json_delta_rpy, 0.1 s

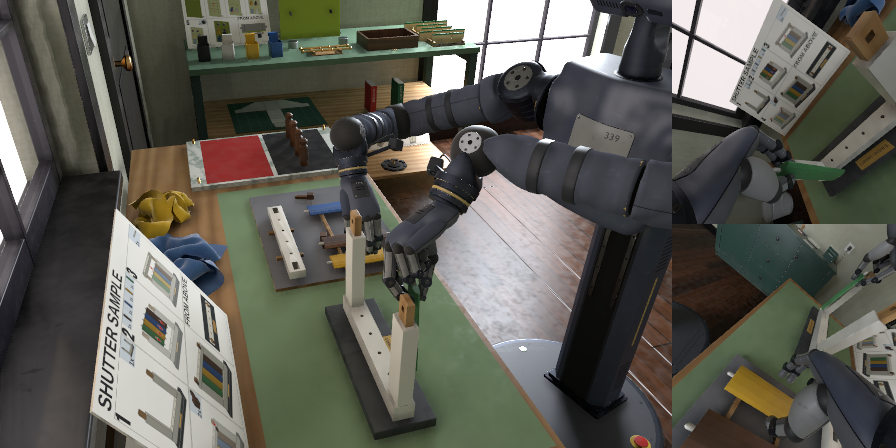R 478 -237 68, -3 -8 -100, 27 96 -8, 56, tips 15 11 124, 24 82 125, 6 82 125, -10 41 66, -21 39 59. L 618 91 204, 10 34 -93, -96 26 0, 4, tips 15 -36 124, 25 -55 125, 6 -56 125, -10 -43 56, -22 -41 51. Base. Camera 1043 583 718, -44 -73 -52, -86 52 0

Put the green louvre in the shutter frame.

{"left": {"position": {"x": 6.1, "y": -1.3, "z": -0.5}, "rotation": {"roll": -0.5, "pitch": -0.4, "yaw": 0.8}, "grip": 0.00}}
